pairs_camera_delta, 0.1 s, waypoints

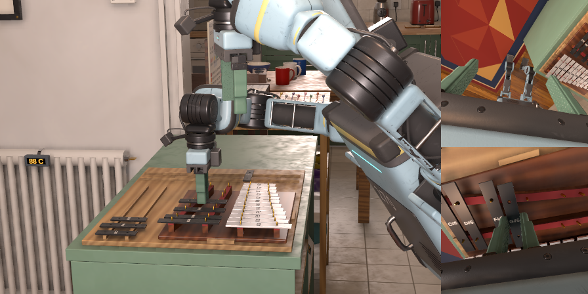R -41 115 1707, 3 97 25, 16 -25 95, 19. L 23 -81 1259, 3 97 25, -15 -24 96, 110. Base. Camera 600, -3 -97 -25

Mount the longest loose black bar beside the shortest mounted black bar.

R: position x=+0 y=+8 z=+2 grip=-19 | L: position x=+0 y=+0 z=+0 rotation rx=-0.1 ry=-0.1 rz=+0.1 | base forward=+0 left=+0 turn_left=+0.0
